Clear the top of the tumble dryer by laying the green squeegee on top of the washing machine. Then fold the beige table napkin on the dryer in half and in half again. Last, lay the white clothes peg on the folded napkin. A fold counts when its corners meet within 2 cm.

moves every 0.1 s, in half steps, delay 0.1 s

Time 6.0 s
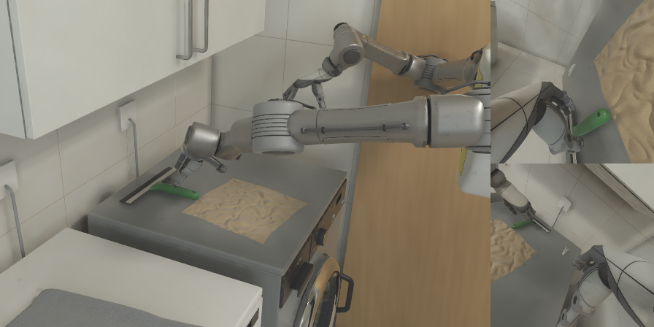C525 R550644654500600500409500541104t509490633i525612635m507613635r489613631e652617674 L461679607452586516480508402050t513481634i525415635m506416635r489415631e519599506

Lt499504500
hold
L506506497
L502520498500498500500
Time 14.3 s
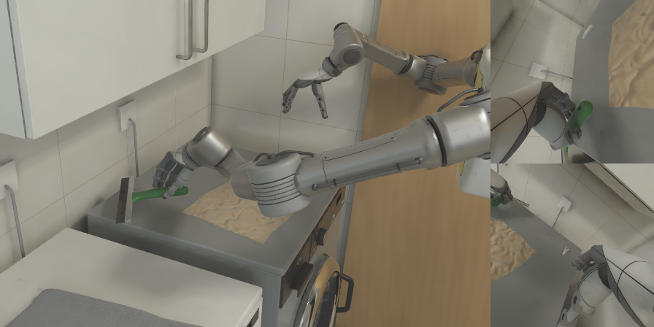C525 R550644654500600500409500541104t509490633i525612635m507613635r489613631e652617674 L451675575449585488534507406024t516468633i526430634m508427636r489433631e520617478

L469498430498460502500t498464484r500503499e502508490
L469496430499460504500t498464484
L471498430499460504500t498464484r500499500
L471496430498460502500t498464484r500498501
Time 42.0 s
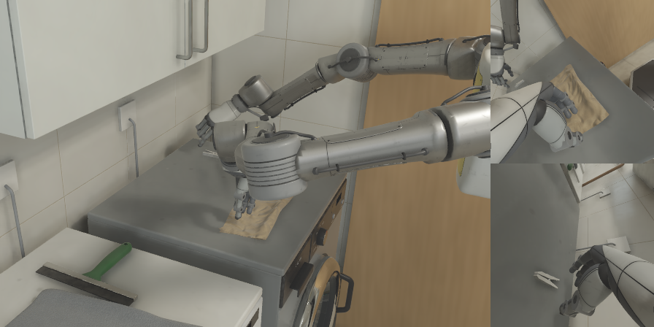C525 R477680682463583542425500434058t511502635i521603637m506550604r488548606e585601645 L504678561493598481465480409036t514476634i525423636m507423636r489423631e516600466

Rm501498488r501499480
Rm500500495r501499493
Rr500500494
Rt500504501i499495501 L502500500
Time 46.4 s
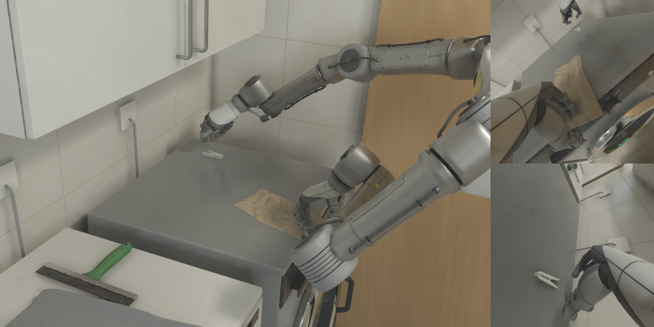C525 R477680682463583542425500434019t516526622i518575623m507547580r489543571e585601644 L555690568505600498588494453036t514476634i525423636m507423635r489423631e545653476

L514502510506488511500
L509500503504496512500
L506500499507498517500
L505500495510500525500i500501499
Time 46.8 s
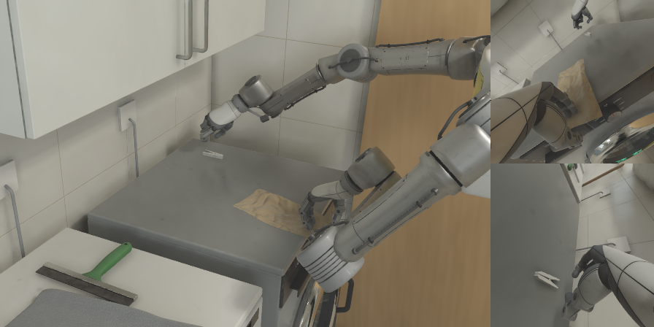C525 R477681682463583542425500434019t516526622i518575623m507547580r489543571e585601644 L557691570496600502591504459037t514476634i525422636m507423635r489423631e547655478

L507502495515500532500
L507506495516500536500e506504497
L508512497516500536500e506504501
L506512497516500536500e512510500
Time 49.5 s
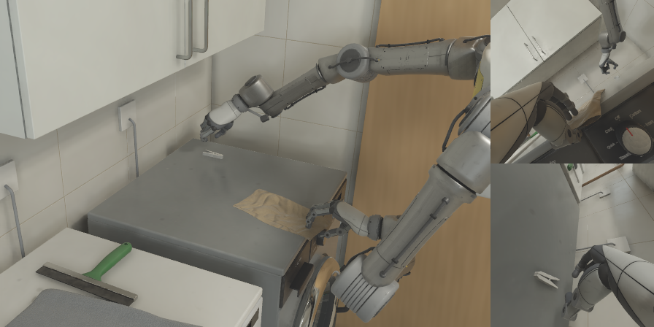C525 R477680682463583542425500434019t516526622i518575623m507547580r489543571e585601644 L554694570432567530562574473024t515469634i525429635m507430635r489431631e564668472

L506492497t501496500i500504500m500505500r500505500
L504492497t501496500i500504500m500505500r500505500
L506490497i500504500m500505500r500505500
L505490495t501496500i500504500m500505500r500506500
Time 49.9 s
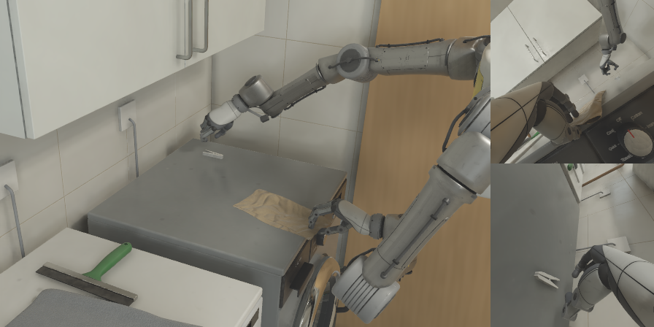C525 R477680682463583542425500434019t516526622i518575623m507547580r489543571e585601644 L555692570432567530561574473013t516465634i525434635m507437635r489437632e564668472

L505492495t501496500i500504500m500505500r500506500
L505492495t501496500i500505500m500505500r500506500
L504492497t501496500i500505500m500505500r500506500
L500494500t501496500i500505500m500505500r500506500
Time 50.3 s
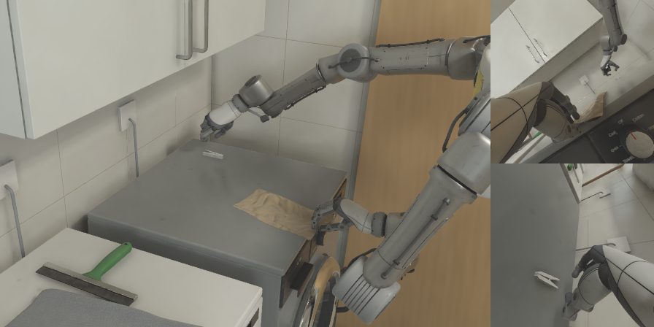C525 R477680682463583542425500434019t516526622i518575623m507547580r489543571e585601644 L556691570432567530561574473003t517460634i525440635m507443636r489444632e564668471

L498496500t501496500i500505500m500506500
L496492501t501495500i500505500
L491478505497500494500t501494500i500506499
L482464513494502487500t501496499i499504499
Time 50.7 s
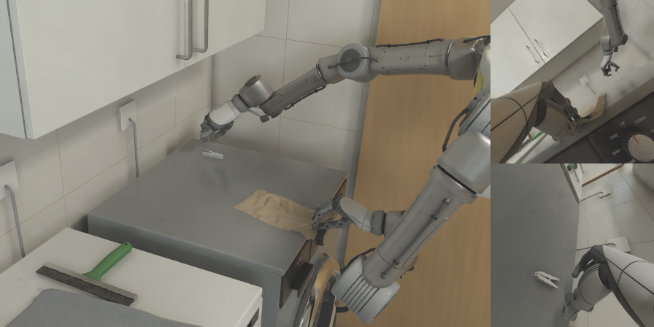C525 R477680682463583542425500434019t516526622i518575623m507547580r489543571e585601644 L555689571433568530562573472000t517460636i526444636m507445637r489449632e564667472

L474456518491502481500t501491497i499505498m499505497e471482511
L469454521491504479500t502486496i498506498m499507497e466478513
L464456526486508476500t502487496m499506497e459474512
L460458529484514472500t501488496e453468513
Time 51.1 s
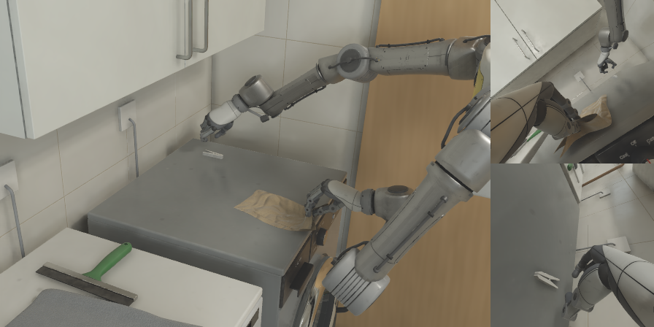C525 R477680682463583542425500434019t516526622i518575623m507547580r489543571e585602644 L549681575445580526571561465000t517459635i525446636m507446637r489449632e557663474

L458458531484516472500t501488496e448464516
L457458533483516470500t501488496e448460520
L457460533483516470500t501488496e449456524
L457464533483516470500t501488496e449454526
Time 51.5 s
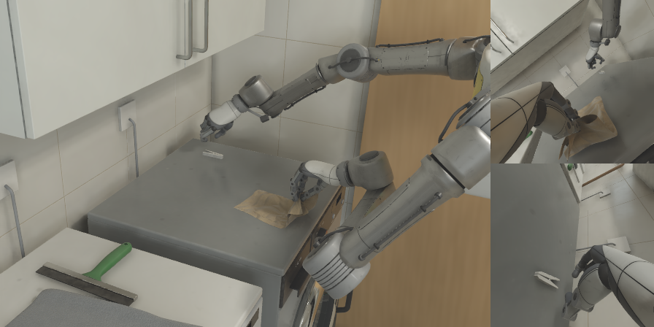C525 R477680682463583542425500434019t516526622i518575623m507547580r489543571e585601644 L540673582466592520577539450000t517459635i525446636m506447636r489449632e547656479

L456474531484514472500t501488496e454454527
L457480533481514471500t501488496
L457490533479512471500t501488496
L458500531479510471500t501488497
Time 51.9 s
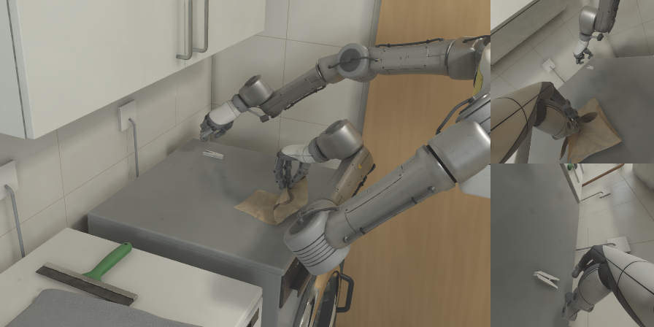C525 R477680682463583542425500434019t516526622i518575623m507547580r489543571e585601645 L532670589488599509577515439000t517458635i525446636m506447636r489449632e538646485

L460510530478510473500t501488497
L461516532478510473500
L461522532476508473500t501488496
L460528530476508473500t501488496e483456557
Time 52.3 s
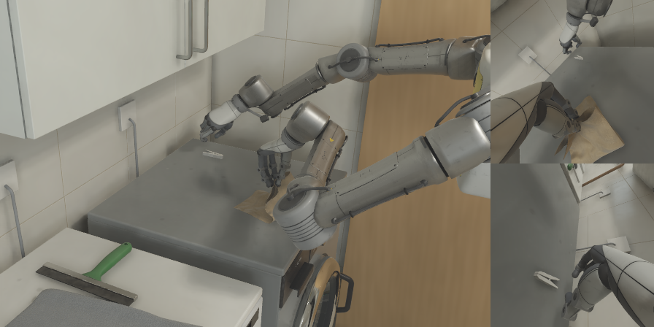C525 R477680682463583542425500434019t516526622i518575623m507547580r489543571e585601645 L524674595508599491574488433000t517458635i525445636m506446637r489449632e534638495

L462528530478508473500t501488496e487456561
L464526526480506477500t501488496
L473520520485504482500t501488496
L482514513490504487500t501489496
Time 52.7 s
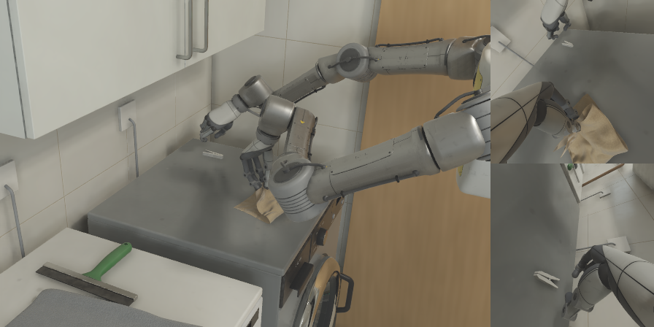C525 R477681683463583542425500434019t516526622i518575623m507547580r489543571e585601645 L518679601524594476566466433000t517458635i525445636m506446637r489449632e532630507

L492506503t501489496
Lt501488496
L501498496t501488497
L501498496500500500500t501488497
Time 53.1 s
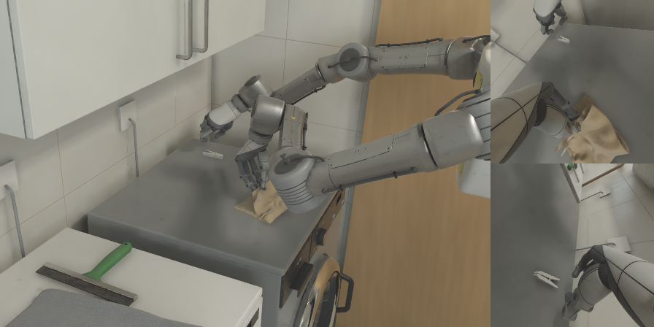C525 R477680682463583542425500434019t516526622i518575623m507547580r489543571e585601645 L516680602526593474565463433000t517458635i525445636m506446636r489449632e532629509

Lt501488497
Lt501489496
L500500498t501489496
L496508501498498498500t501489496
L492518501493498493500t501488496
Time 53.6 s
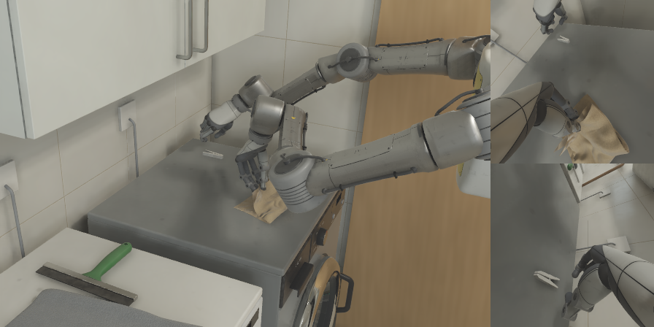C525 R477681683463583542425500434019t516526622i518575623m507547580r489543571e585601645 L516681602527593473564462433000t517458635i525445636m506446637r489449632e533629510

L488526504491498491500t501488496
L486528504491498491500t501488496
L488528504491498491500t501488496
L490522504493498491500t501488496
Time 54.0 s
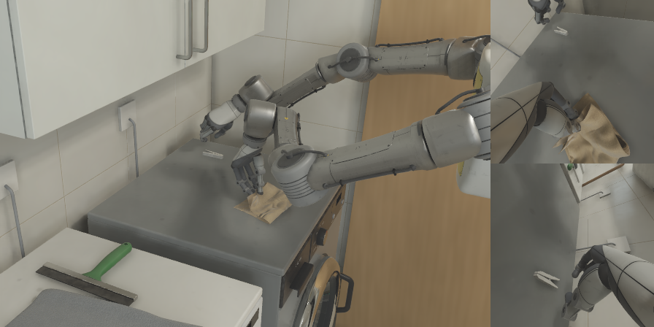C525 R477681683463583542425500434019t516526622i518575623m507547580r489543571e585601645 L514686603533589467563454437000t517458635i525445636m506446636r489449632e535627517

L494514501t501488496
Lt501488496
Lt501488496
Lt501488496
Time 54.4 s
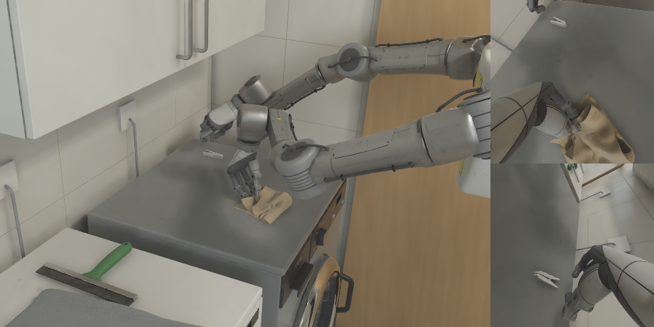C525 R477681682463583542425500434019t516526622i518575623m507547580r489543571e585601645 L513689604536587465562450439000t517458635i525445636m506446636r489449632e536627519

Lt501488496
Lt501488496
L501496496503500506500t501490497i499505498m500503498r500498500
L503494493512500514500t500500498i500495500m500494499r500491500
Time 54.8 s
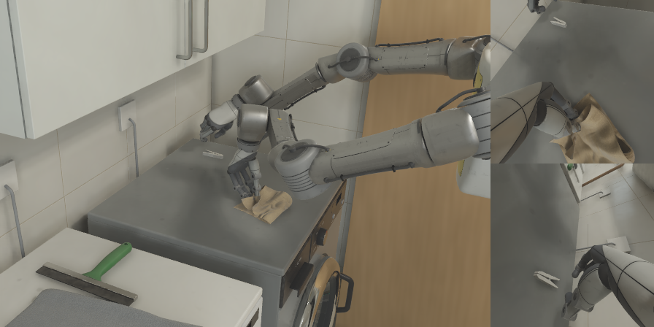C525 R477681683463583542425500434019t516526622i518575623m507547580r489543571e585601645 L513689604533588467563453438000t517458635i525445636m507446636r489447632e536627519

L505494491519500519500t498512499i500483500m500483499r500480500
L507492493524500523500t497518500i500480500m500481500r500477500
L508488497524500523500t497516500i500484499m500484499r500484500
L507478505524500523500m500492500
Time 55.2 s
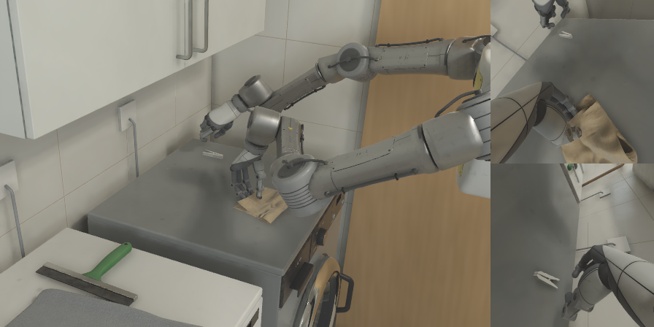C525 R477680682463583542425500434019t516526622i518575623m507547580r489543571e585601645 L513687604519597482569474432033t515474634i525425635m507425635r489424632e535633508

L509476519522500523500e501512480
L513484532522500523500i500499500
L516496540524500523500
L519510542524500523500
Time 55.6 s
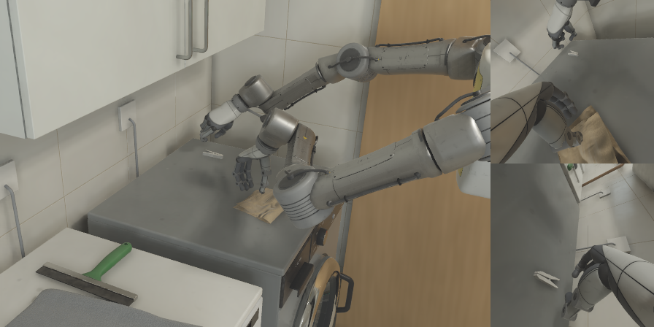C525 R477681682463583542425500434019t516526622i518575623m507547580r489543571e585601645 L514685610504600496571494430036t514476634i525423635m507424636r489423632e536637505

L515518534524500523500
L511522521524500523500
L505518509519500519500
L501510504
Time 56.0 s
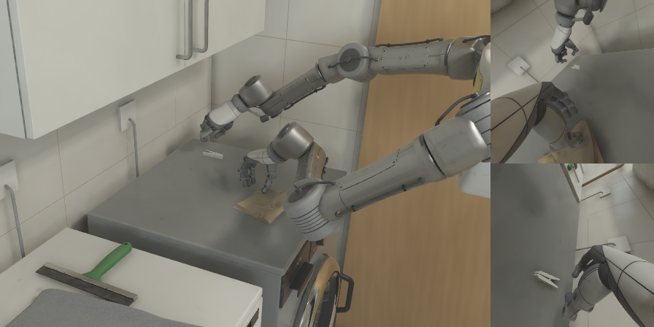C525 R477681682463583542425500434019t516526622i518575623m507547580r489543571e585601645 L516689616489599511571515431036t514476634i525423635m507424636r489423632e542645504

L498494502
L498472500500502500500
L497454492498506498500e475472496
L495446479495508497500e463464485
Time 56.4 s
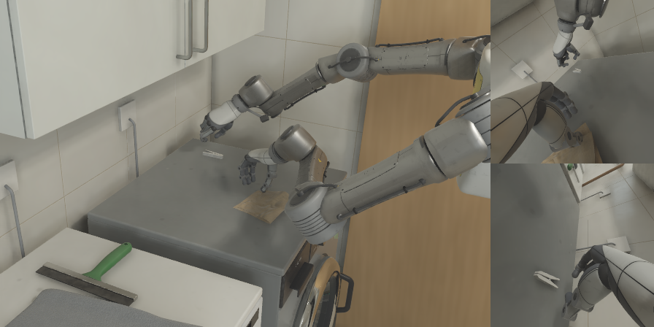C525 R477681683463583542425500434019t516526622i518575623m507547580r489543571e585601645 L515684617489599512569516430036t514476634i525423635m507424636r489423632e540643503

L487450455493510495500
L477464429493512493500
R507504493500498502500 L467474408493512493500
R511524490503494504500 L466480400491512493500
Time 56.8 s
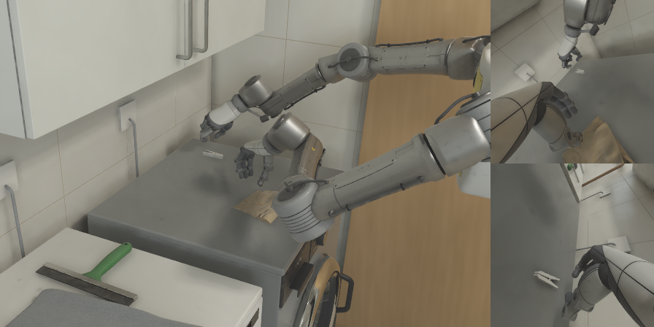C525 R477682682462583542426500433019t516526622i518575623m507547580r489543571e585602644 L510676602493600507563510423036t514476634i525423635m507424636r489423632e532637492

R515538490505492503500e508574476 L466480398491512493500e466462410
R517536489505494503500e509568478 L466480398491514493500e467456408
R516528487e508550485 L466480398491514493500e474454409
R516522483e508538489 L468480398491514493500e478454412
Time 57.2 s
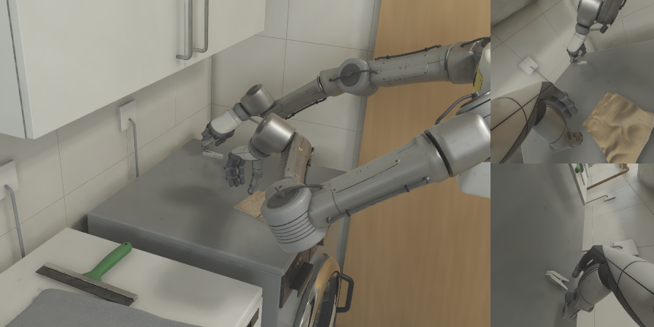C525 R478689681459581542428500431019t516526622i518575623m507547580r489543571e587613642 L503672581498600502556503417036t514476634i525423635m507424636r489423632e526630473

R518522483e509534495 L466480396491512493500e483450414
R518520485 L466480396491512493500
R517516489 L466480400491512493500
R513504490 L469482408493512493500
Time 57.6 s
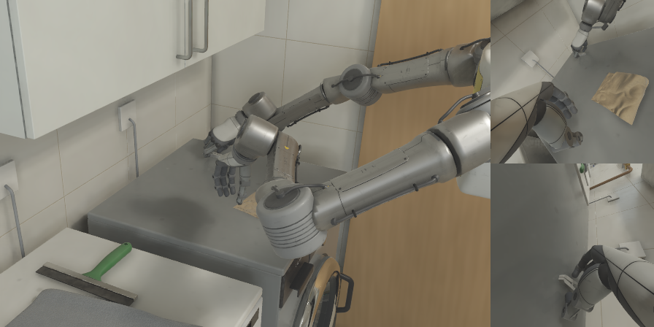C525 R480693679459581542428500431019t516526622i517575623m507547580r489543571e589617642 L497669563501600497549497413036t514476634i525423635m507424636r489423632e524620455

L473484419493510495500
L481488440495508495500
L488492461495504497500
Ri500499501 L493496483498502498500
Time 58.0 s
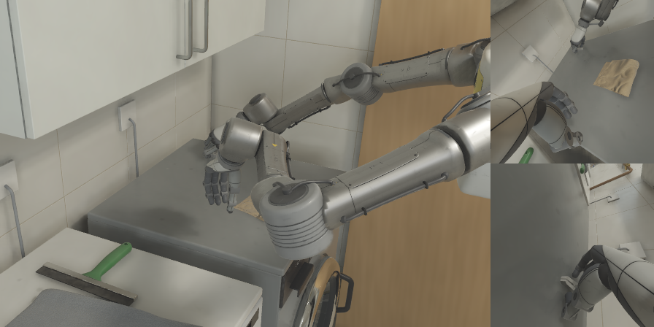C525 R480694679459581542428500431019t516526622i517575623m507547580r489543571e590616643 L493667550504600493544492410036t514476634i525423635m507424636r489423632e524613445

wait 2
Ri500500501
L502498500
hold
L504498501
hold
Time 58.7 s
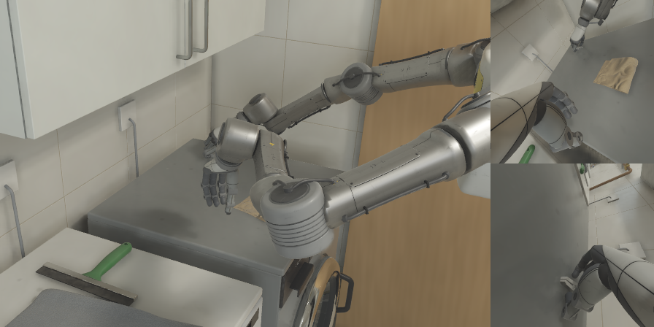C525 R480693679459581542428500431019t516526622i517574624m507547580r489543571e590616643 L492667549504600493544492410036t514476634i525423635m507424636r489423632e524612444

Ri500501501
hold
hold
Rt500503500i500497500 L519500515500496500500
Rt501504500i501495500 L539504532498490498500
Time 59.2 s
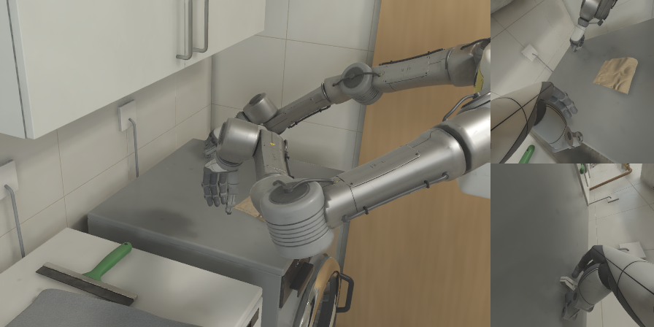C525 R480693679459581542428500431019t516526622i517574624m507547580r489543571e590616643 L493667549504600493544492410036t514476634i525423635m507424636r489423632e524613445

Rt501505500 L563510551498484498500
R510500498t501504500i501495500 L579512565496480499500
Rt501504500i501495500 L588514571496478499500e498544577
Rt501504500i501495500 L591514575495478497500
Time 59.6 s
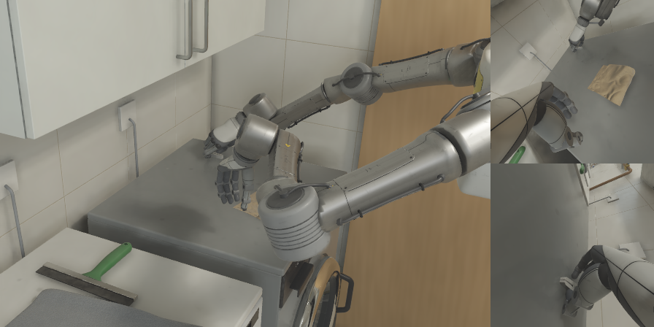C525 R480693679459581542428500431012t517532622i518571624m507547580r489543571e590616643 L506669560506599491554489417036t514476634i525423635m506424636r489423632e524621457

R510500498t501504501i501494500 L590514573497478496500
Rt501504501 L588514573497478496500
Rt501505500i501494500 L588514573496478499500
Rt500501500i500497500 L588514573496480499500
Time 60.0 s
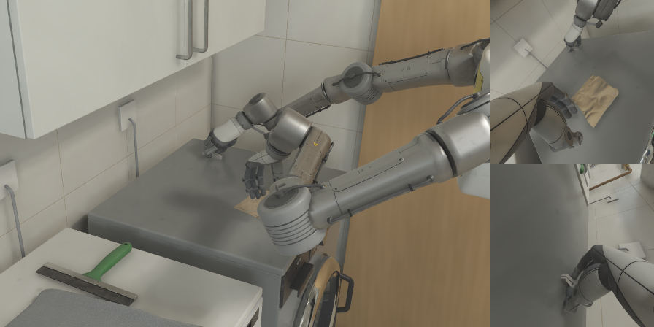C525 R480693679459581542428499431005t517536623i518568624m507547580r489543571e590616643 L524672575510599490567486427036t514476634i525423635m506424636r489423632e526631476

Rt500503498i500496498r500500499 L583516568496480499500e525530597
Rt500506498i501493497m500500497r500500497 L572520560497482496500e527524585
Rt500506498 L545530542498488498500
Rt500505499m500500496r500500497 L520542521
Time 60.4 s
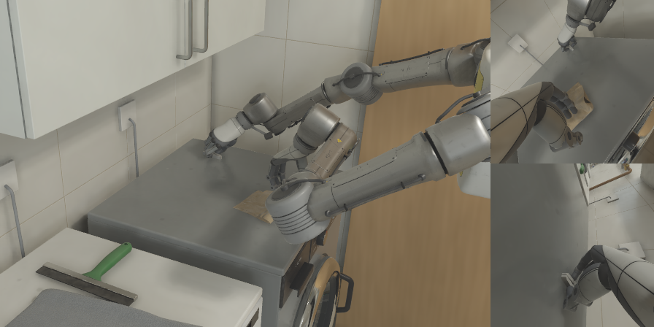C525 R480693679459581542428499431003t518538622i518567624m507547578r489543569e589616642 L541677590513598489576483437036t514476634i525423635m506424636r489423632e532636493

Rt500505499m500500497r500500497 L501542508
Rt500505499m500500497r500500497 L496534503502500500500
Rt500505499m500500497r500501497 L492528503
L493526505
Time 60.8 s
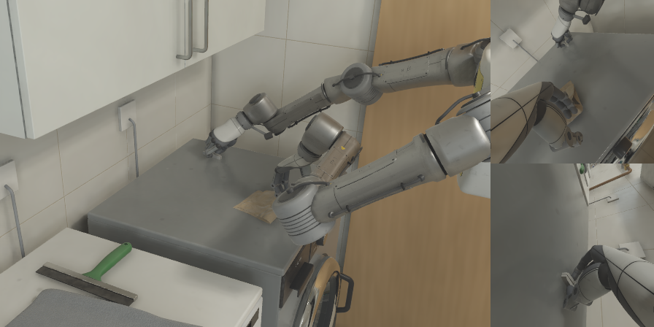C525 R480693679459581542428500431003t518538622i518567624m507547574r489543566e590616642 L541684591513599489576483438036t514476634i525423635m506424636r489423632e534640494

Rt500505498m500500497r500501497 L494522503
R509498495 L498518502
R509486495t500505499m500500497r500501497 L500510500
R509472495 L500500498
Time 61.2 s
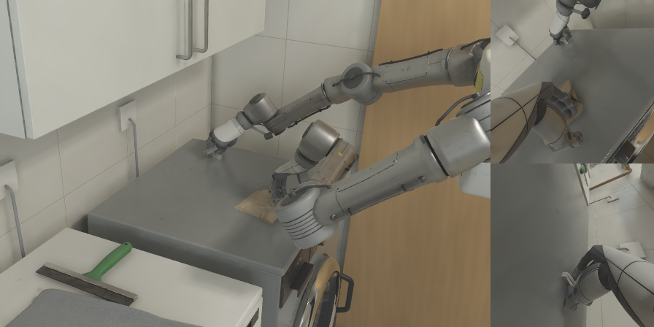C525 R480693679459581542428500431003t518538622i518567624m507547571r489544562e590614644 L539689592514598489576483438036t514476634i525423635m506424636r489423632e536641494

R509456491t500504499i501494498m500501498r500501499 L502478498
R511450482t500502499i501496498m500501500 L499460496
R511452478t500502499m500500502r500500502 L492448489500502500500e479472495
R511464480t500502499m500500503r500500503 L478450477500506500500e473468480
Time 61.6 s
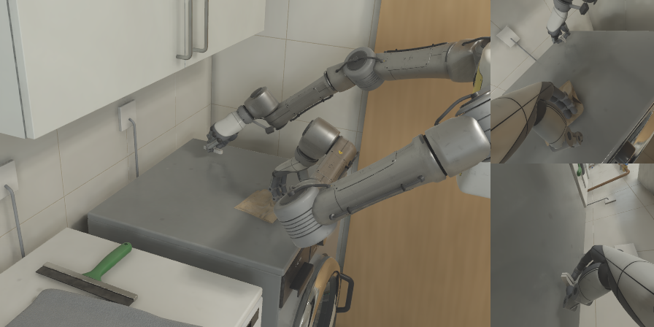C525 R481685677459581543428500431004t517537622i518567624m507548569r489546561e594603653 L539684592513599490576483438036t514476634i525423635m506424636r489423632e534638493

R508478487t500503499i500497499m500500503r500499503 L455458456502512502500e468466450
L438470439502518502500e468468424
L426474429504520501500e470464410
L426478425504522501500e473460407
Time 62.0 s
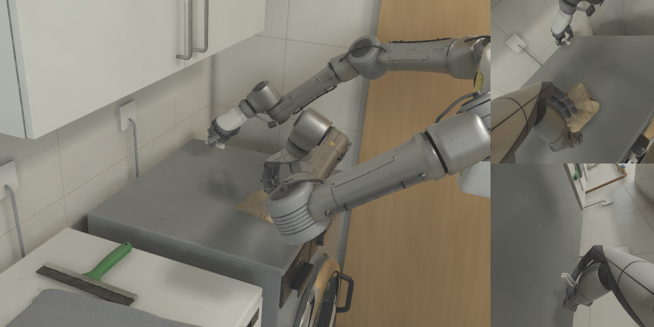C525 R482682676459581542428500431004t517537622i518567624m507548572r489545564e595600655 L529676583511599490570485430036t514476634i525423635m506424636r489423632e527631480

L424476425505522503500
L426476425503522504500
L424474427503522504500
L424476427502522502500
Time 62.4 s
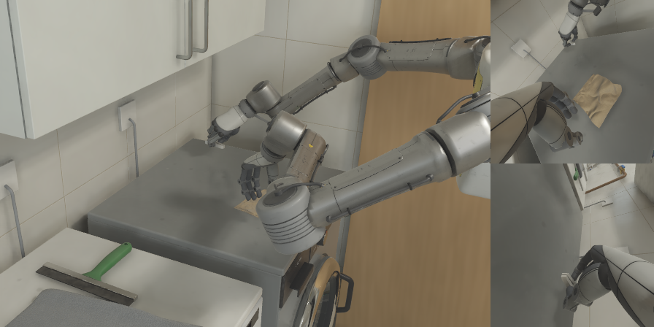C525 R482682676459581542428500431004t517537622i518567624m507548572r489544564e595600655 L513672568507599491558488420036t514476634i525423635m506424636r489423632e524622461

L426478429504520501500
L435480433505518503500
L450482449503514504500
L466486465500510502500
